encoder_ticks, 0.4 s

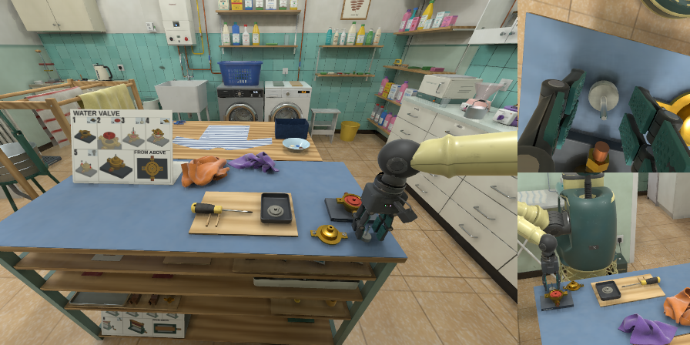R joints 154 51 29 131 -64 -67 53, 537 -273 37, 0 0 -100, -1 100 0, 47. Torso joints 406. Camera 139 7 474, 83 7 -55, 9 -100 0
3800,2629,2381,3536,1322,1291,2654,47,406

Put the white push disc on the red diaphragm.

3786,2629,2376,3543,1300,1309,2666,47,406
